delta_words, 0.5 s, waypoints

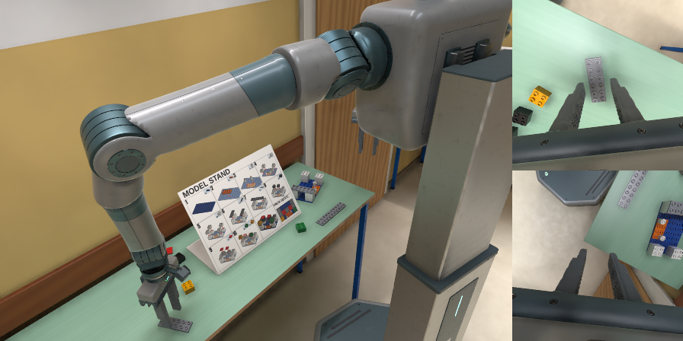R 379 644 1151, 0 100 0, -90 0 44, 39. L -301 803 586, 0 100 0, -26 0 -97, 46. Base. Camera 853, -4 52 85, 100 8 0

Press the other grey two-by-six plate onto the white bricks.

R right 0 tipaway 0 close 1 L left 1 down 19 away 3 cw 1 B500500500
